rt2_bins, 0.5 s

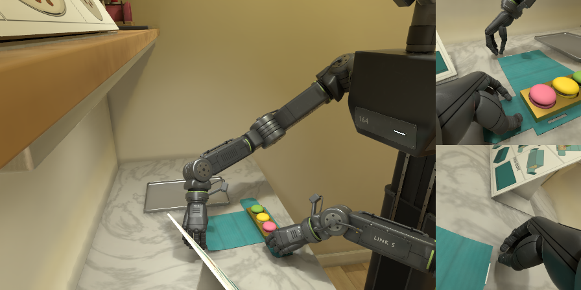R 602 -83 847, 0 0 -100, 36 93 0, 3, tips 13 32 105, 18 47 105, 4 47 105, -11 48 103, -23 49 92. L 394 -36 831, -3 -58 -81, -100 7 -2, 15, tips 16 -22 103, 14 -62 104, 5 -37 61, -8 -34 54, -18 -33 49. Base. Camera 768 563 1408, -30 -88 -37, -94 33 -2

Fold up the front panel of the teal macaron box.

0 119 128 117 128 128 128 247 128 128 128 128 128 128 128 128 128 128 128 128 128 128 128 128 128 128 128 128 128 185 128 128 128 128 128 128 128 128 128 128 128 128 128 128 128 128 128 128
